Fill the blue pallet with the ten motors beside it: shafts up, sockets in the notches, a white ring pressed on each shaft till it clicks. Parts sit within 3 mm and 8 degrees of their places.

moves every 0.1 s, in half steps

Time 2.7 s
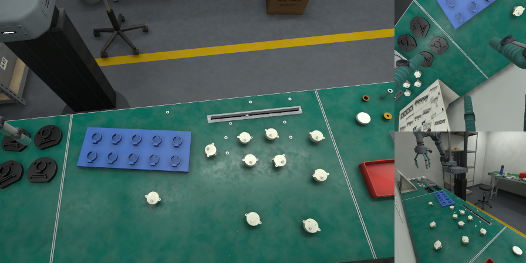C565 R395604296500600500600500509128e364524345

hold
B500502500
B500506500
B500512500
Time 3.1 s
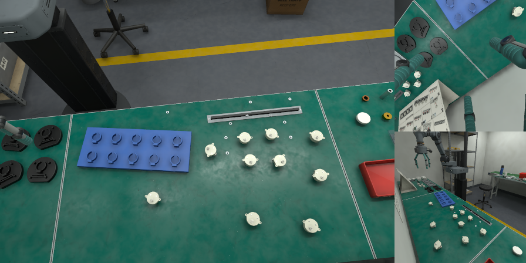C565 R396604296500600500600500509128e364524346

B500518500
B500525500
B500531500
B500536500
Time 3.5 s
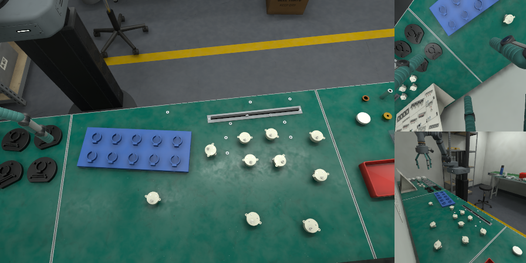C565 R408604297500600500600500509128e374524346

B500541500
B500546501
B500551501
B500555500
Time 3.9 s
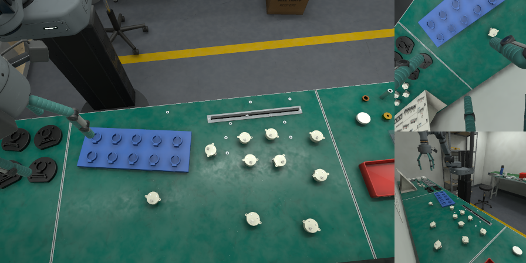C565 R428604299500600500600500509128e394524348

B500559500
B500563500
B500566500
B501569500
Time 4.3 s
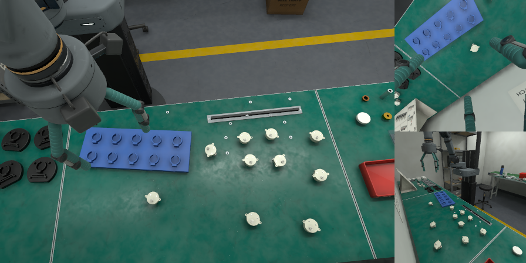C565 R455604302500600500600500509128e420524351

B501571501
B500573501
B500574500
B500574500
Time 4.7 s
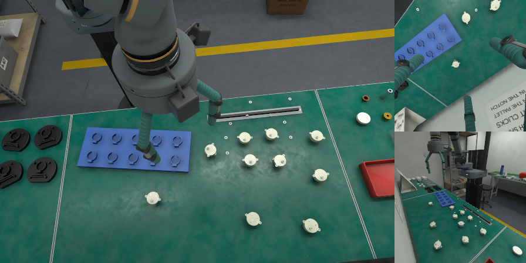C565 R487604304500600500600500509128e451525353

B500574500
B500574501
B501574501
B501572500
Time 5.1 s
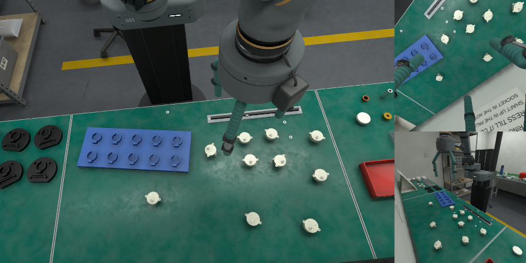C565 R519604307500600500600500509128e483525356

B500570500
B500568500
B500565500
B500562500
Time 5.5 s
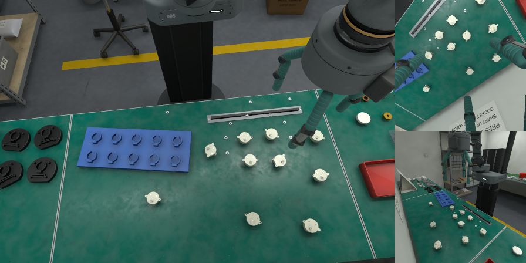C565 R544604310500600500600500509128e513524359

B501558501
B501554501
B500550500
B500545500
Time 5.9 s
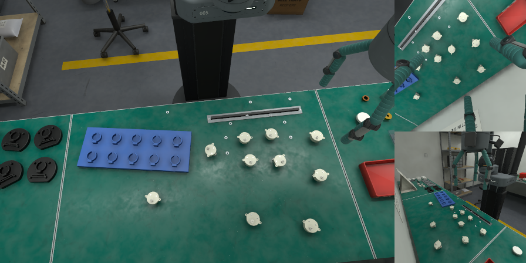C565 R571604312500600500600500509128e536525361

B500540500
B500534500
B501528500
B500522500
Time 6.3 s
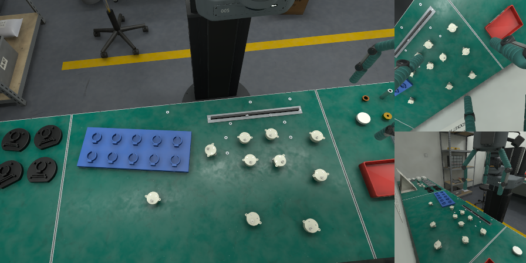C565 R583604313500600500600500509128e551525362

B500517500
B500511500
hold
hold
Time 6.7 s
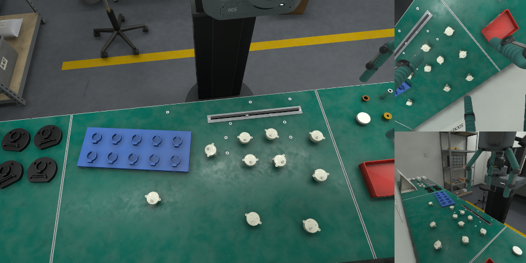C565 R588604314500600500600500509128e557525363

hold
hold
hold
hold
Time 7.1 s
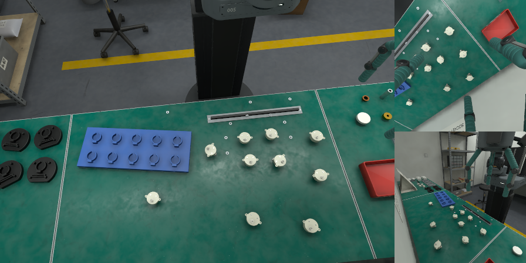C565 R588604313500600500600500509128e556524363

R500506500e500508500
R499520499e500520500
R500536500e500534500
R500548500e500542500
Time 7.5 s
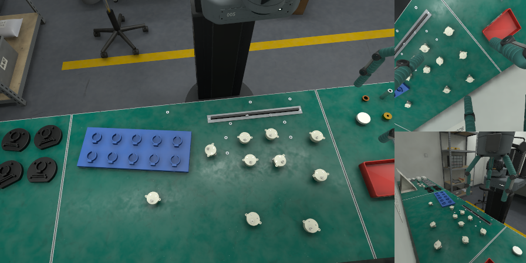C565 R588610313500600500600500509128e556528363

R500554500e500544500
R500550500e500542500
R500542500e500542500
R500540500e500542500
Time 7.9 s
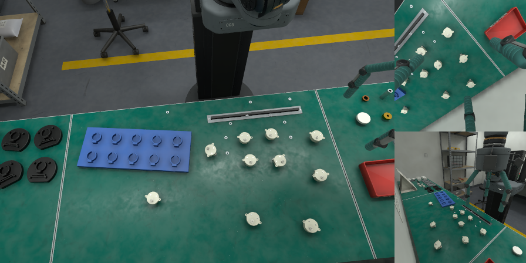C565 R588619313500600500600500509128e556538362

R500540500e500542500
R500542500e500542500
R500542500e500542500
R500538500e499542501
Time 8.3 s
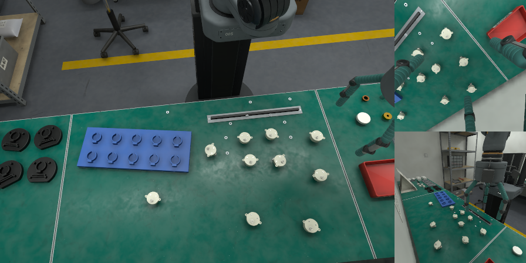C565 R588629313500600500600500509128e556547362

R500526500e499540501
R500512500
hold
hold
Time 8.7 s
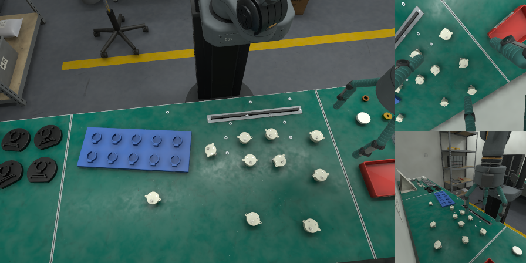C565 R588632313500600500600500509128e556552363

hold
hold
R499508504500500500460
R498518511500500500460
R496532520500500500460
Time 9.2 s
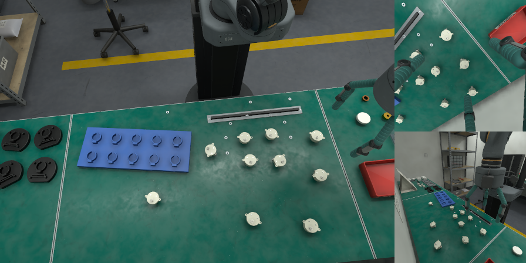C565 R588634314500600500600500509123e556551363

R493546526500500500460
R490556529500500500460
R489560530500500500460
R491560532500500500460
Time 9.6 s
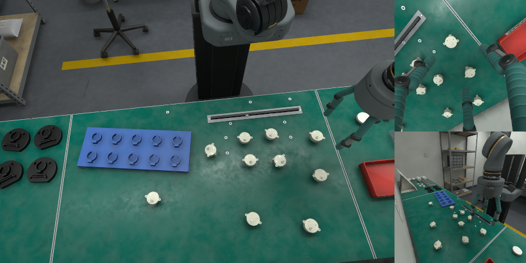C565 R586645320500600500600500509089e555550366

R491558532500500500465
R493560529
R494562524
R495560517
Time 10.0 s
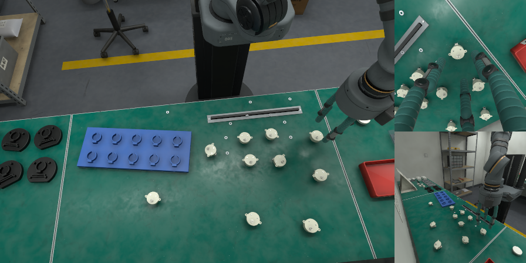C565 R584658326499600500600501509054e557551365

R496554510
R499540504
R500526503
hold
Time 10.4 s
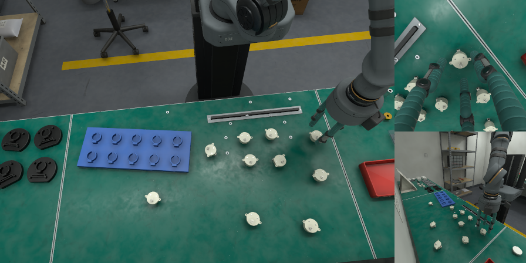C565 R584667328499600500600501509054e559553362

R500502500
hold
R500500500500502500500
hold
